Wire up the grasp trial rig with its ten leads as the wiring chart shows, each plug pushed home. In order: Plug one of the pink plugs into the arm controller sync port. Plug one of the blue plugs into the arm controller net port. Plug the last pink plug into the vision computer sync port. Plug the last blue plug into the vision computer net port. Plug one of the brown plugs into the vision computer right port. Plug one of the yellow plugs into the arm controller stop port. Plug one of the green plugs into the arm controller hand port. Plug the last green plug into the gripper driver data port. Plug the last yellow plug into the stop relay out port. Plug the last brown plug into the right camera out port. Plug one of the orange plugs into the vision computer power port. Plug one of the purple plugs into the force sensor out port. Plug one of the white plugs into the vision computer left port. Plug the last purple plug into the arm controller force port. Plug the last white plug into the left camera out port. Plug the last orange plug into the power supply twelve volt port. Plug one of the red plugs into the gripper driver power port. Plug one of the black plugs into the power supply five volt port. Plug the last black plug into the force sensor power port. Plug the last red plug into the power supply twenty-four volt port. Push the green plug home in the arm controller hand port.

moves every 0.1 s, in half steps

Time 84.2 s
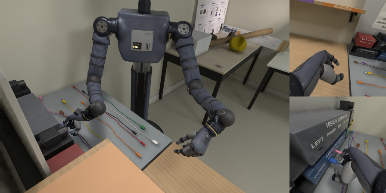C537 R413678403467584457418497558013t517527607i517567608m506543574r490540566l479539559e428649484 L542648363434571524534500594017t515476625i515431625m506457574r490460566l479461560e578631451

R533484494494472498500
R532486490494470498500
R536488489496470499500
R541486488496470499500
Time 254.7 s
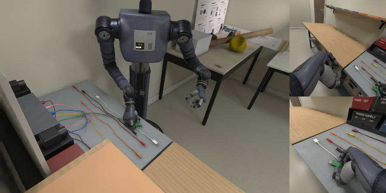C537 R500699440547586480462500407006t518531607i518561608m506543574r490540566l479539559e445647542 L572655442429565471462500593013t517473607i517433608m506456574r490460566l479461560e595633559

Rt500505497i501494497m500500497r500500497l500501498
Rt500507497i501493497l501500497
Rm500500497r500500497l501500497
R500502500m500500497r500500497l501500497
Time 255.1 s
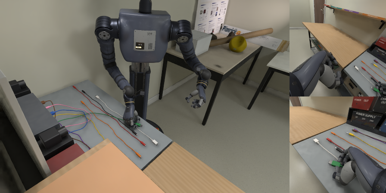C537 R500699441547586481462500407005t518532606i518560607m507543571r490540563l480539557e445647542 L572655442429565471462500593013t517473607i517433608m506456574r490460566l479461560e595633559

Rm500500497r500500497
Rm500500497r500500497l500500498
Rt500506497i501493497m500500497r500500497l500500498
hold
R500500500m500500497r500501498l500501498 L500498500
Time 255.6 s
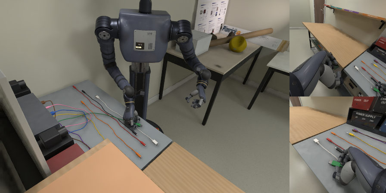C537 R500699441547586481462500407004t518532606i518560608m507543566r490540559l479539553e445647542 L572655442429565471462500593013t517473607i517433608m506456574r490460566l479461560e595633559

R500492500e498488499 L500488500e500488500
R500476500e499474498 L500474500e500474500
R500460500m500501498r499501499l500501499e500462500 L500462500e500462500
R500450500e500458500 L500452500e502458499
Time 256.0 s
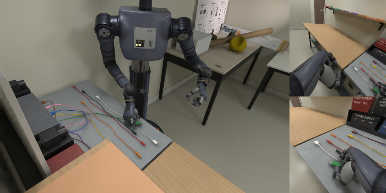C537 R500694441547586481462500407004t517532606i518560608m507544564r490541557l479540552e445642542 L572650442429565471462500593013t517473607i517433608m506456574r490460566l479461560e595628559

R500448500e500458500 L500448500e502458499
R500454500m500501500r500501499l500501499e500460500 L500454500e500460500
R500460500e500460500 L498460499e500460500
R500462500e500460500 L498462499e500460500
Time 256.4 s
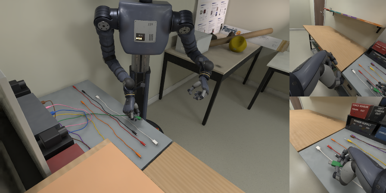C537 R500683441547586481462500407005t517532606i518560608m507545563r490542556l478542551e445633542 L572640442429565471462500593013t517473607i517433608m506456574r490460566l479461560e595619559

R500460500e500460500 L500460500e500460500
R500460500e501460498 L500462500e500460500
R500460500e500460500 L500460500e500460500
R500460500e500460500 L500460500e500460500
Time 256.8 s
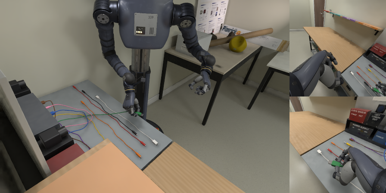C537 R500675441547586481462500407005t517532606i518560608m507545563r490542556l478542551e445624542 L572631442429565471462500593013t517473607i517433608m506456574r490460566l479461560e596610559

R500464500e501460498 L500464500e498460501
R500474500e501462498 L500474500e496462501
L500488500
hold
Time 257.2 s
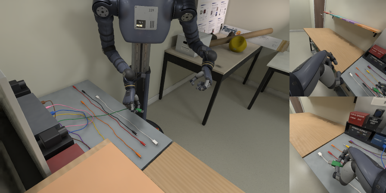C537 R500669441547586481462500407005t517532606i518560608m507545563r490542556l478542551e445617542 L572625442429565471462500593013t517473607i517433608m506456574r490460566l479461560e595603559

hold
hold
R500498500
R498498499
R493498502500502500500
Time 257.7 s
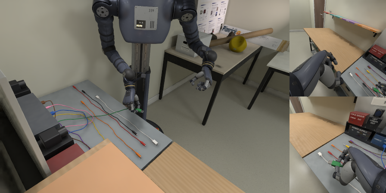C537 R500669441547586481462500407005t517532606i518560608m507545563r490542556l478542551e445617542 L572625442429565471462500593013t517473607i517433608m506456574r490460566l479461560e595603559

R486496505500504500500e487496503
R478496506500506500500e473496501
R469496508500510500500e466496501
R460494510500514500500e465492507
